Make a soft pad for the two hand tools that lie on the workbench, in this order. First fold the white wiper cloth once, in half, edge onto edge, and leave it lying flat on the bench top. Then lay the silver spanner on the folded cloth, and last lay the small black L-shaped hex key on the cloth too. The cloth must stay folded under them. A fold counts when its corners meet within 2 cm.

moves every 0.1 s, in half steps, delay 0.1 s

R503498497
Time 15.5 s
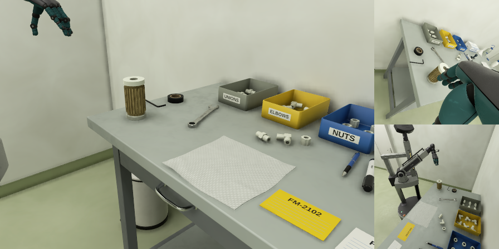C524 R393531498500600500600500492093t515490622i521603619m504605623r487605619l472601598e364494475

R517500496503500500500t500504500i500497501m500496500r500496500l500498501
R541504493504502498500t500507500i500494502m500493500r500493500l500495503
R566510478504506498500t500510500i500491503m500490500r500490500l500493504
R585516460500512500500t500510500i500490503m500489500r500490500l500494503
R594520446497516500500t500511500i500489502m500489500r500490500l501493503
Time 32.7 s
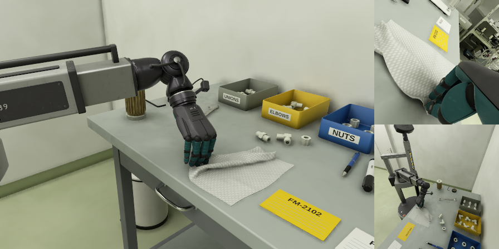C524 R510593403500600500551500414000t516538623i521555621m503549624r487548619l472550606e470546416

Ri500496499
R501504496i500496498
hold
Ri500497499
Ri500507502
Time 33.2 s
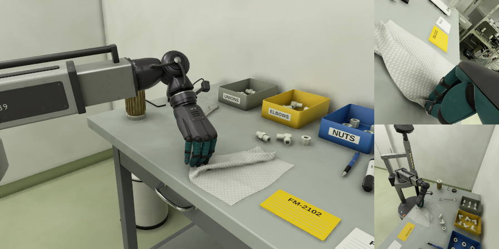C524 R510593402500600500551500414000t516538623i521552620m503548624r487548619l472550606e470546415

hold
Ri500504501
Ri500502500
R503502497i500501500
R503492497
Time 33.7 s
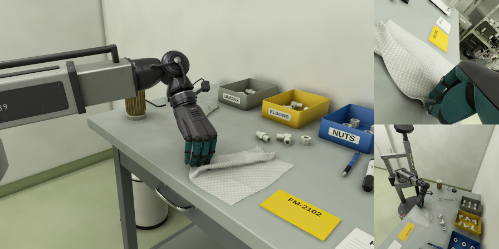C524 R510593402500600500551500414000t516538623i521558622m503548624r487548619l472550606e470546415

R503478497i500502501
R502466494
R505462488500502500500i499500500
R511456478500506500500i500498499
R516452466502510501500i500497499
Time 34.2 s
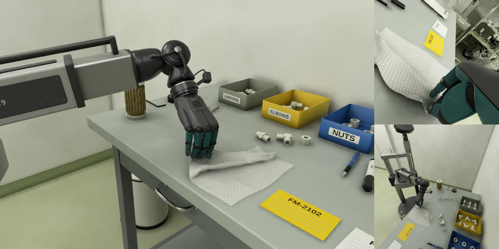C524 R511585400500600500549500413001t516538623i521560622m503548624r487548619l472550606e471539414

R522452453500512500500i501500500
R527460441500512500500i500502501
R529482433500514500500
R530506431500514500500i499500500
R529528435500514500500i500498499
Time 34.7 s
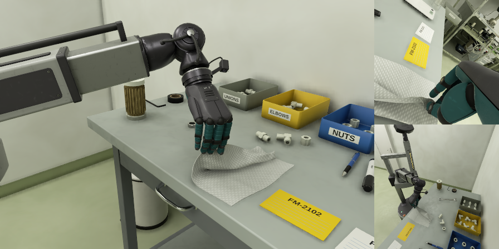C524 R517577387500600500540500408001t516538623i521560622m503548624r487548619l472550606e478532406

R526542443500512500500i500497499
R519546453i501500500
R514544465498504499500i500502501
R512540474
R509536481i499500500
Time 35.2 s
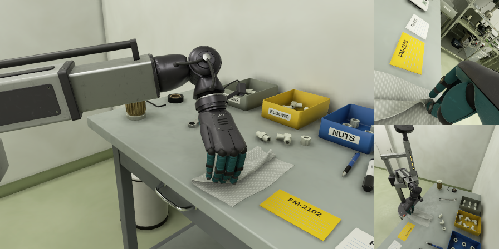C524 R522587375500600500533500406001t516538623i521560622m503548624r487548619l472550606e485540396

R505522488i500498499
Ri500496499
R500502497i501500500
Ri500502500
hold
hold
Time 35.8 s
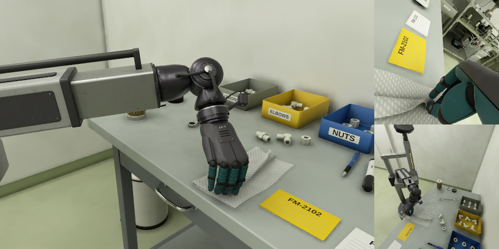C524 R523592373500600500533500406000t516538623i521559622m503548624r487548619l472550606e486545394

Ri500502501
R501500498t499497499i500500501m501513499r500510500l500510502
Rt499493499i500502501m501514498r500513501l500515502
Rt499489499i500505501m502520498r500515500l501517501
Rt500489500i500509501m500513500r500515500l501511500
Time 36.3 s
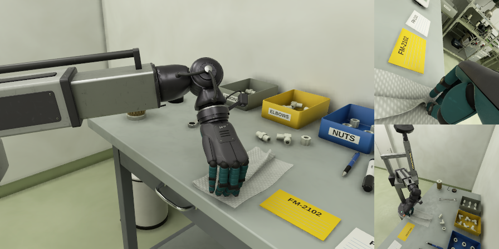C524 R523591373500600500533500406008t515536622i521561622m504558623r487555620l472558608e486545394

Ri500508500l502505500
Ri500504500m499502501l500505500
hold
hold
hold
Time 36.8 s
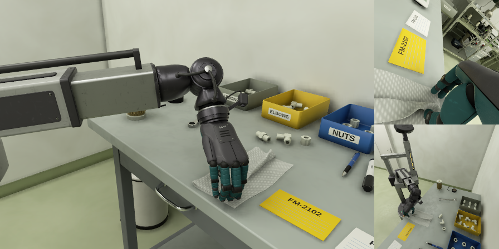C524 R523591373500600500533500406030t515525622i521569623m504570623r487570620l473572608e486545394

hold
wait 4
R501488498
R502470501
R499460507496496499500
R497464516490488496500
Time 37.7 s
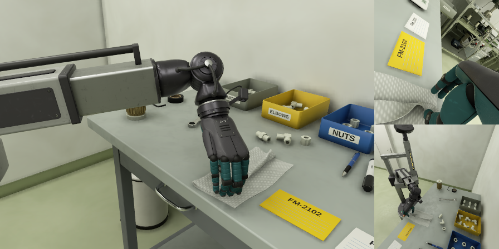C524 R523586374501600499534499406030t515525622i521570623m504570623r487570620l472572608e485541395

R496476523484482491500
R495488527479478490500
R494496529476476488500
R494500532476476488500
R495502524482480490500
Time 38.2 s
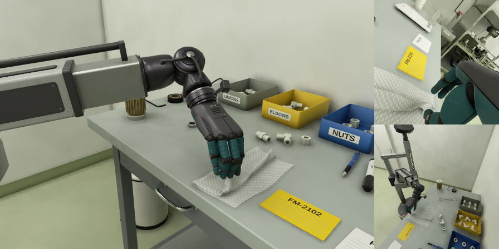C524 R522583380510598483549480415030t515525622i521570623m504570623r487570620l472572608e478542402

R498500511
hold
hold
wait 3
R501502496
hold
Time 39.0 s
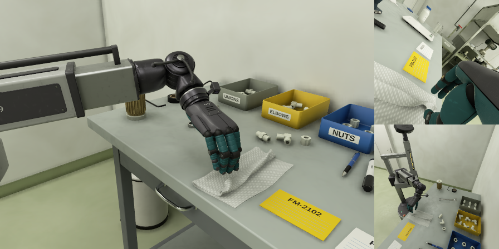C524 R521583382514597478553474419030t515525622i521570623m504570623r487570620l472572608e473545406

hold
hold
R502520491
R506536484
R510538477
R514526472
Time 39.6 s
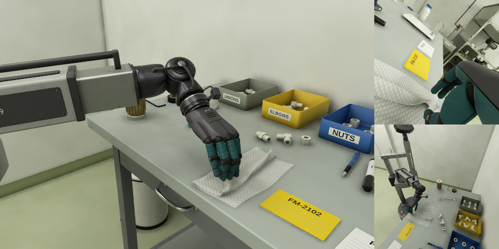C524 R522588380514597478553474419030t515525622i521570623m504570623r487570620l472572608e473550404

R519514466
R521504463
R521500463
R521498463
R521498463
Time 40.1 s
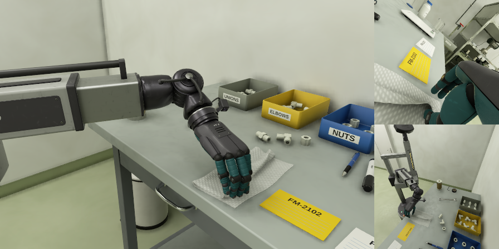C524 R527590372514597478553474419030t515525622i521570623m504570623r487570620l472572608e478551397

R521496463
R519484469
R517470475
R510460482
R506458490
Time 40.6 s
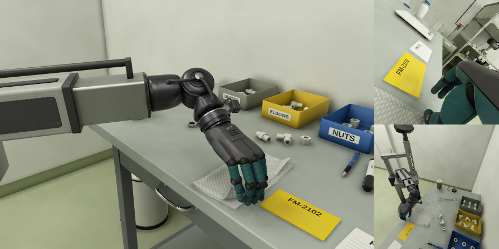C524 R531586364514597478553474419030t515525622i521570623m504570623r487570620l472572608e482547391

R504470495
hold
hold
hold
R488502516
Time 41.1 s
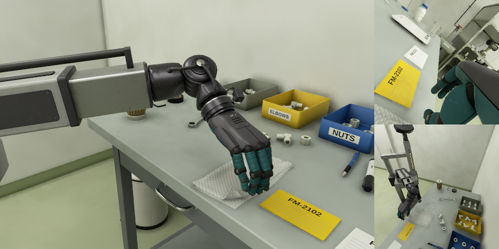C524 R532581363514597478553474419030t515525622i521570623m504570623r487570620l472572608e482544391

R480508533
R474518539
R477530533
R484538518
R496540499
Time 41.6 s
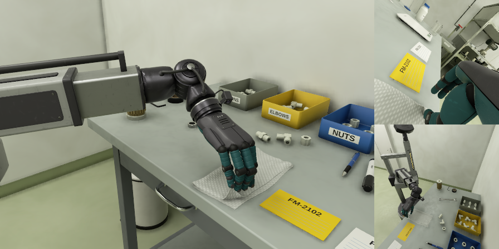C524 R526587371514596478553474419030t515525622i521570623m504570623r487570620l472572608e477548397

R501528480
R503512469
R503502463
R503500466
R503498466
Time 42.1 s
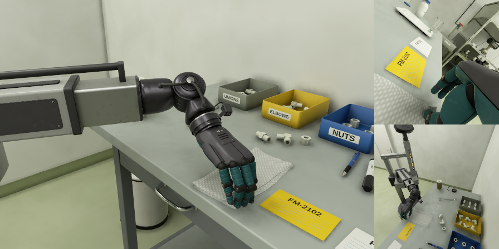C524 R527590365514597478553474419030t515525622i521570623m504570623r487570620l472572608e477551391

R503494466
R501480474
R502466483
R501458490
R502460494
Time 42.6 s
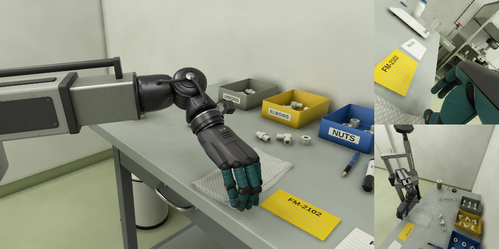C524 R527584359514597478553474419030t515525622i521570623m504570623r487570620l472572608e477546387

R501474498
R501492498
hold
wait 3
Rt500499500i500502500m500499500l500501500
Rt500492502i499511500m500492497r500496498l500499500
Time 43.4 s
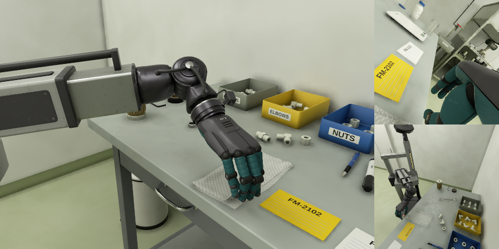C524 R527581359514597478553474419030t515525622i521570623m504570623r487570620l472572608e477544387

Rt500480502i497522499m501481488r501482491l502489498
Rt500473501i495528496m502472475r502469477l507471488
Rt500474498i495523495m502476470r503470468l509465472
Rt500483498i497513496m501488482r502480470l506476470
Rm501495491l503489479
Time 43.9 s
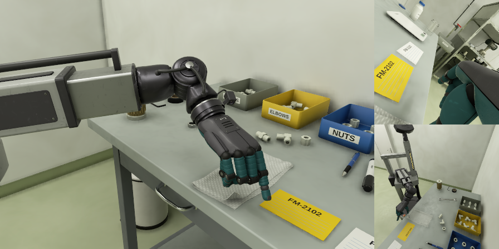C524 R527581359514597478553474419062t515493623i516602619m506539593r490534587l480536585e477544387

Rm500498494r501497492l502497488
Rr501499497l502499494
R501496498l502499496
R501486498l502499497e500486500
R501472498r500500499e500472500
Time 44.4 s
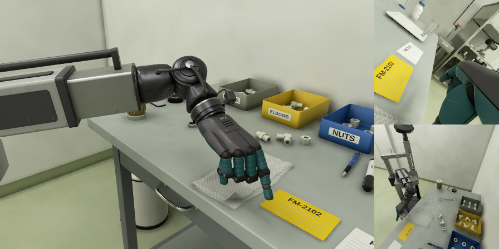C524 R527580359514597478553474419065t515490622i515603618m506537587r492532579l481533573e477543387

R501458498e500458500
R501452498e500452500
R501452498e500452500
R500456497e500456500
R500456497e500456500
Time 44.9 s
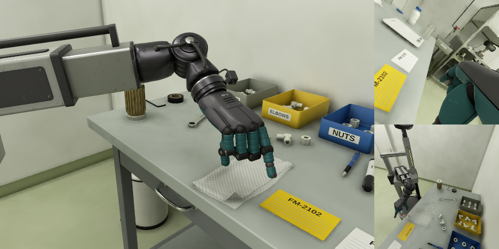C524 R527568359514597478553474419065t515490622i515604618m506537587r492532578l482532571e477531387

R501456498e500454500
R501452498e500452500
R501456498e500456500
R501460498e500460500
R501464498e500464500
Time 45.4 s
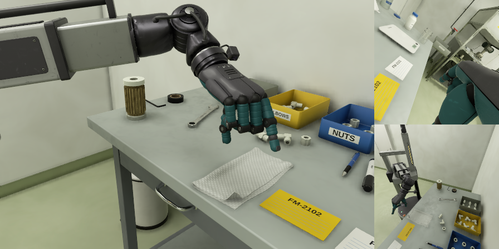C524 R527556359514597478553474419065t515490622i515604618m506537587r492532578l482532571e477519387

R501468498e500466500
R501476498e498472499
hold
hold
hold
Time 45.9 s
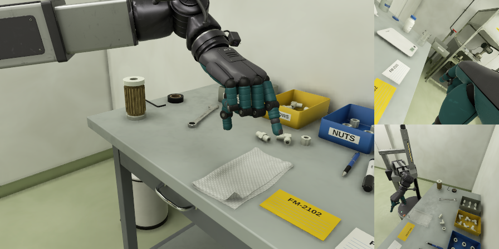C524 R527551359514597478553474419065t515490622i515604618m506537587r492532578l482532571e478514387

hold
hold
R499504520503496503500t500502500i500498501
R496510544506494502500t500505500i500495502
R495514570510490504500t500508500i500493503
R495518588513486506500t500510500i500491503
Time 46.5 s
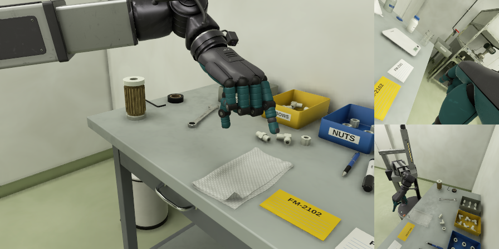C524 R526553366514597481556477420060t515494622i515600620m506537587r492532578l482532571e476514392

R493522600513486506500t500509499i500491501
R492522604515486507500t500510493i499490494
R492522604515484507500t500511487i500489488
R493522603515484507500t500509487i501490484
R493524603516484506500t501509490i502490489
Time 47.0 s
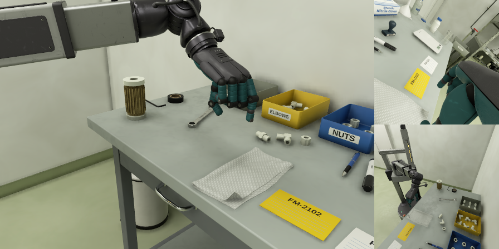C524 R524558393510599494567489427034t515511613i515583613m506537587r492532578l482532571e474515408

R493524603516484506500t501509494i501490495
R493524603513484506500t501510496i501490499
R492522604510484504500t501504498i501495500
R492522604510486501500t501504499i501496500
R492522604507486498500i500499500
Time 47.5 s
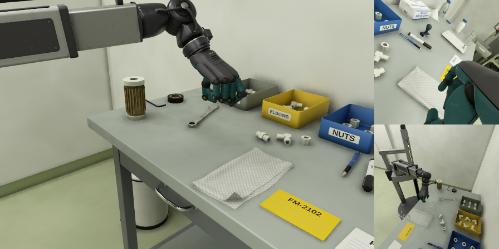C524 R522564421506600505577499436016t517522605i517571606m506537587r492532578l482532571e473518425

R492524604504484498500t500504499i500494498m500499499r500499498l501500499
R492524604504484498500t500500499i500499500m501500500r499500500l500501500
R493524603507486498500t500500499i500499500
R493522603507486498500t500501500i500502500m500500501
R492526604505484497500
